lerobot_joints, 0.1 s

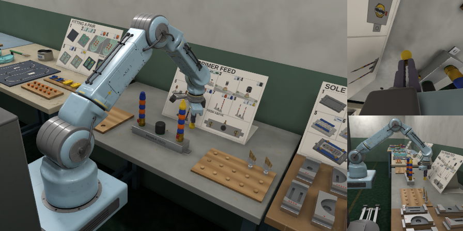R joints 4 47 -6 88 -7 52 24, 634 -79 73, 0 0 -100, -77 -64 0, 6. Torso joints 508. Base. Camera -341 -562 662, 76 45 -47, 54 -84 7
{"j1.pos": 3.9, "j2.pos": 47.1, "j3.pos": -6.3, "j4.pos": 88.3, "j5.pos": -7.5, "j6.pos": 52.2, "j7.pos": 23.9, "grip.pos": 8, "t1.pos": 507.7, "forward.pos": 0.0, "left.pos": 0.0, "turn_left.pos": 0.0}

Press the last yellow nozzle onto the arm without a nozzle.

{"j1.pos": 3.8, "j2.pos": 44.0, "j3.pos": -6.5, "j4.pos": 87.1, "j5.pos": -9.5, "j6.pos": 57.3, "j7.pos": 21.8, "grip.pos": 0, "t1.pos": 507.8, "forward.pos": 0.0, "left.pos": -0.1, "turn_left.pos": 0.0}
